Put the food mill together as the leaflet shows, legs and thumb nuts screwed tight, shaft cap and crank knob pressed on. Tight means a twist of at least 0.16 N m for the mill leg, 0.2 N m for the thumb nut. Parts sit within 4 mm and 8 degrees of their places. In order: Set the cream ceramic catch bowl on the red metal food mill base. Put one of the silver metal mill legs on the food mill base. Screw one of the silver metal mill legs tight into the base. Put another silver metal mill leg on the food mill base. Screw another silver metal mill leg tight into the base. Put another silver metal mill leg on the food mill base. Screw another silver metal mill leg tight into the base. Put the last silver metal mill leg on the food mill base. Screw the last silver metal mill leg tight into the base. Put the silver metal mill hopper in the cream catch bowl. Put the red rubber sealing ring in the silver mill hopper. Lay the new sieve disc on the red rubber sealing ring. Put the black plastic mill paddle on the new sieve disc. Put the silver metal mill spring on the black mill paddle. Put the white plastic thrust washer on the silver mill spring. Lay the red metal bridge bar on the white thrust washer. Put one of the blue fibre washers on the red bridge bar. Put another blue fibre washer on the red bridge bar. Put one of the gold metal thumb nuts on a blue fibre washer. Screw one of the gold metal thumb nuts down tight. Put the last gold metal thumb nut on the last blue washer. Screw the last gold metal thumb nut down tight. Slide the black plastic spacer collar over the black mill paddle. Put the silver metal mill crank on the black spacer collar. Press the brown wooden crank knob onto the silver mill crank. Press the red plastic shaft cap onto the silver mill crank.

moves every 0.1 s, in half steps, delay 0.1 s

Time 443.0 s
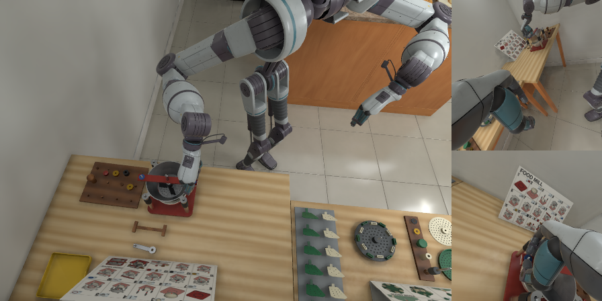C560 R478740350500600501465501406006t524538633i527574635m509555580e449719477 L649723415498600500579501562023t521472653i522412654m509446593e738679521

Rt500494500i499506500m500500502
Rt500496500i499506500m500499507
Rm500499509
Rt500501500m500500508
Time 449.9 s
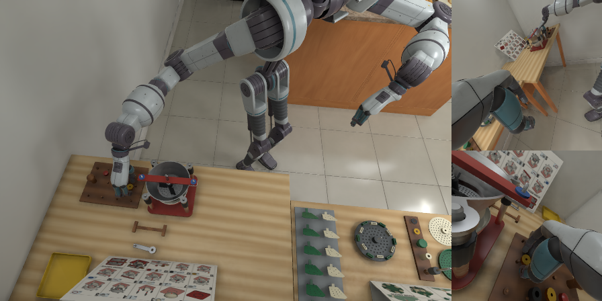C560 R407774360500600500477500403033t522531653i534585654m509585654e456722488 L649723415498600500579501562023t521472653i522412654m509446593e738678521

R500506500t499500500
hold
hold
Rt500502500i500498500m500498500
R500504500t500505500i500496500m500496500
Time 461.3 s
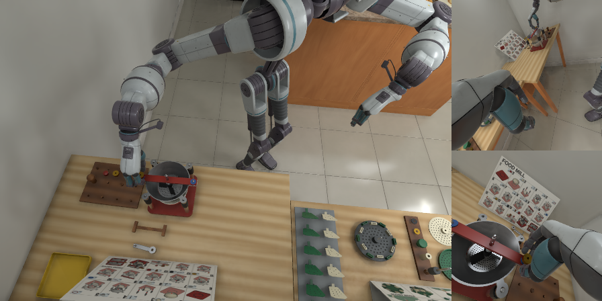C560 R428735355499600502501502400026t520533653i534580654m509580654e443705488 L649723415498600500579501562023t521472653i522412654m509446593e738678521

R498500499497398497500t501501500m500501500
R499498497499422497500i500501501
R499498497499460497500
hold
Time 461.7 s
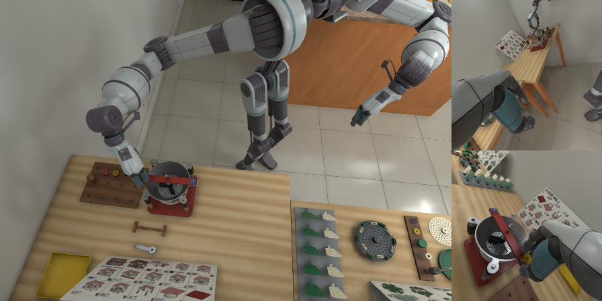C560 R428735355500600500551500414027t521534653i534581655m509581654e438700481 L649723415498600500579501562023t521472653i522412654m509446593e738678521

hold
hold
hold
hold
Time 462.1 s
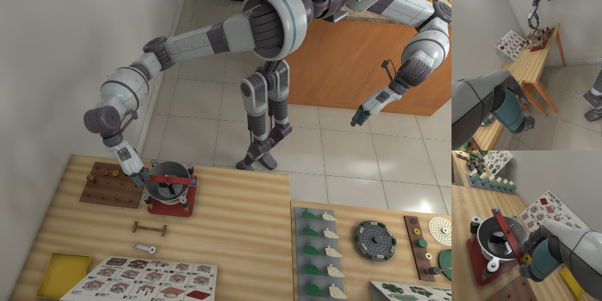C560 R428734355500600500551500414027t521534653i534581655m509581654e438700481 L649723415498600500579501562023t521472653i522412654m509446593e738678521

R500502500
R500502500
hold
hold
Rt500501500i500499500
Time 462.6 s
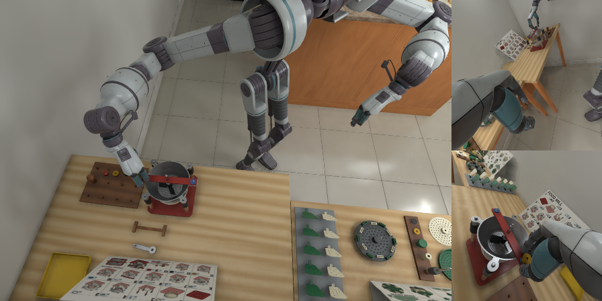C560 R428735355500600500551500414027t521534653i534581655m509581654e438700481 L649723415498600500579501562023t521472653i522412654m509446593e738678521

R500496500502498501500t500504500i500495500m500497501
R500492500502502501500t500505500i500495500m500496501
R500494500502534501500t500505500m500495500
R502498501500572500500t500503499m500499499e526522544
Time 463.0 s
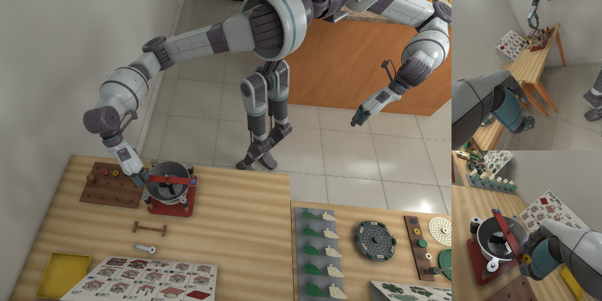C560 R427734355500600501545501411020t521537654i534578655m509577655e438700482 L649723415498600500579501562023t521472653i522412654m509446593e738678521

R504500501499594502500t501507498i499497499m500499499
R504498501497598501500t502508498i499495498m500499499e536540535
R504498500497598501500t503509498i499494498m500497499
R503500497497600501500t503511497i499493498m500496498e535558492
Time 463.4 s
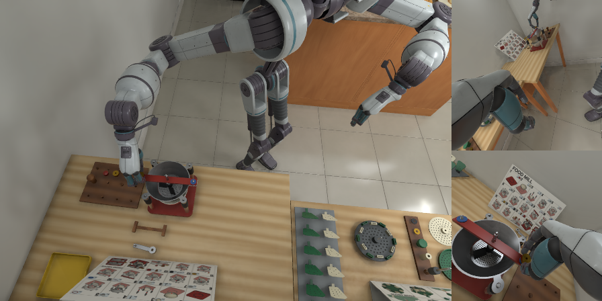C560 R428734356501600501481501402018t520539653i534578655m509577654e444707489 L650723415499600500579501562023t521472653i522412654m509446593e738678521

R503500497499604502500t503512497
R503498497499610502500t503513496i498491497m500495498
R503498497501620503500
R501498496501606503500t502507498i499495498m500498499
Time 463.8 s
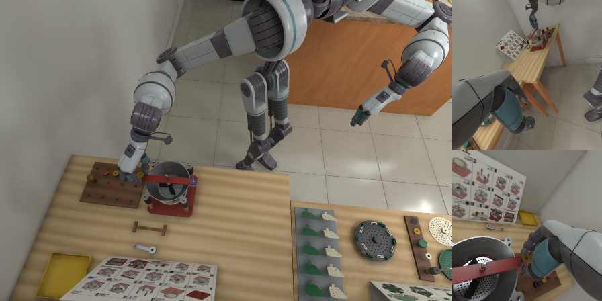C560 R428734356502600500419501441016t520539653i534577655m509576653e450719479 L649723415498600500579501562023t521472653i522412654m509446593e738679521

R501498496500564504500t500501500i500499500m499500500
R501498498503502503500t501500500i501501500m500501500
R500498500504436501500t501500500i500502500
R499498502502396501500t502500500i500502500m500501500
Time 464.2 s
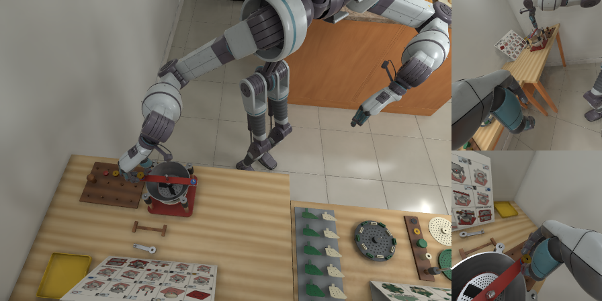C560 R429734355500600501414501450020t519537653i534578654m509577653e450720476 L650723415498600500579501562023t521472653i522412654m509446593e738679521

R499498502500386500500t501499500i500502500m500502500
R499500502498390499500t500498500i500503500m500503500
R498500499497396497500m500503500
R496500499497402497500
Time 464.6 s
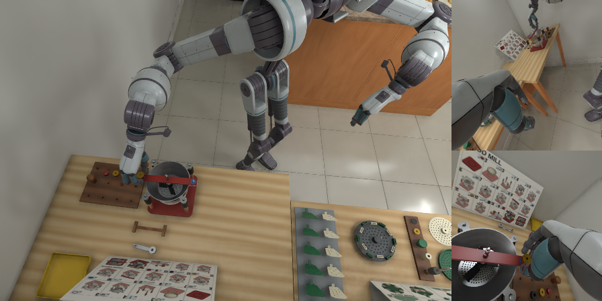C560 R428734355499600502472502404024t520535653i534581654m509580653e445707489 L649723415498600500579501562023t521472653i522412654m509446593e738679521

R496498499497404497500t501499500i500501500
R496498499499404497500
R498498499499402497500t501501500m500501501e469470454
R499500497499426497500t501505500i500496500m500498501
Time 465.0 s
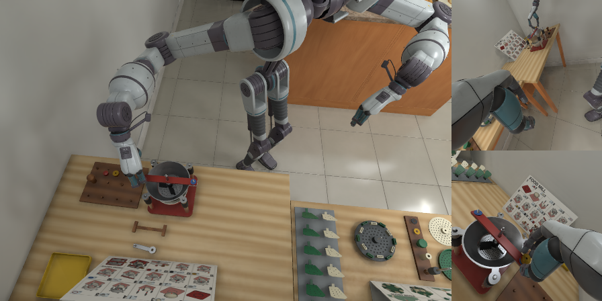C560 R428734356498600501537501407026t521535653i534582654m509581654e438698485 L649723415498600500579501562023t521472653i522412654m509446593e738679521

R499500497500462496500m500497501
R500500500501514498500i500495500m500495500
R504500501501558498500i500500499m500499499
R503500503500586500500t501508498i499498499m500498499
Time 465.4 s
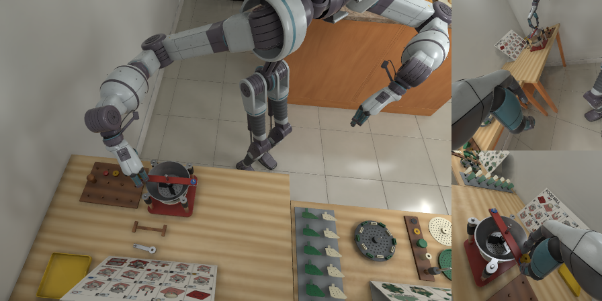C560 R427734355500600501536501407019t521538653i534578655m509577654e438698485 L649723415498600500579501562023t521472653i522412654m509446593e738678521

R504500501500594500500t502513496i499496498m500497498e529528541
R504500500499594502500i499495499m500496498
R505500498499596502500t502512497i499493499m500495498
R503500497497600501500e529556481 Le499500502
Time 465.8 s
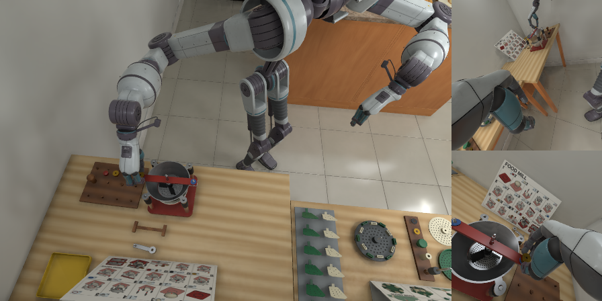C560 R428734356500600501473501404017t520540652i534578654m509577653e443704490 L649723415498600500579501562023t521472653i522412654m509446593e738679521

R503500497497602501500t503512497
R503500497499610502500
R501500496501618503500t503511497i499495498m500497499
R501500496501590503500t501504499i500498499m500499499
